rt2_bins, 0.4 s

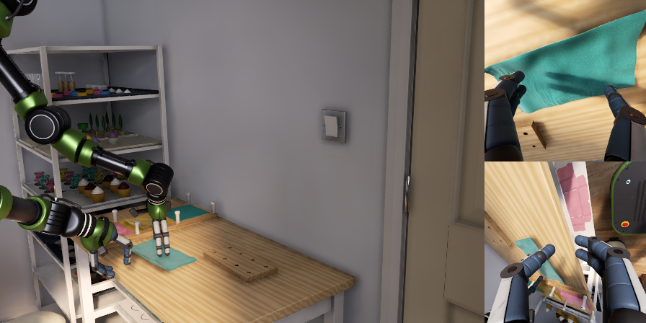R 307 -148 852, 43 13 -90, -89 23 -39, 30, tips 0 -24 146, 12 23 147, -12 23 147. L 503 -7 819, 0 0 -100, 31 95 0, 121, tips 0 70 145, 12 -69 147, -12 -69 146. Base. Camera -136 -1302 1383, 59 78 -21, 80 -61 -3

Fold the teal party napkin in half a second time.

0 128 128 128 128 128 128 193 128 128 128 128 128 128 128 128 128 128 128 120 128 128 128 8 128 128 128 128 128 128 128 128 128 128 128 128
